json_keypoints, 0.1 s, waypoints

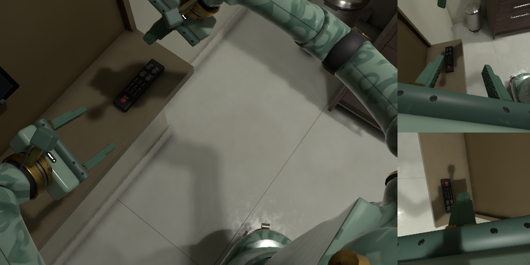R 573 -220 294, 52 43 -74, 80 6 60, 0. L 525 -10 301, 6 -82 -57, -90 20 -39, 68. Camera 243 52 887, 22 -27 -94, -79 -61 -1
{"right": {"points": [510.1, -272.0, 381.7, 565.0, -220.9, 287.5, 580.9, -219.7, 299.6]}, "left": {"points": [517.9, 88.4, 370.0, 485.7, -0.6, 284.1, 565.0, -18.5, 318.1]}}

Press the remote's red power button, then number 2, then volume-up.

{"right": {"points": [510.1, -272.5, 382.6, 564.5, -221.0, 288.4, 580.4, -219.7, 300.4]}, "left": {"points": [517.4, 88.7, 370.1, 485.5, -0.5, 284.3, 564.9, -18.1, 318.3]}}
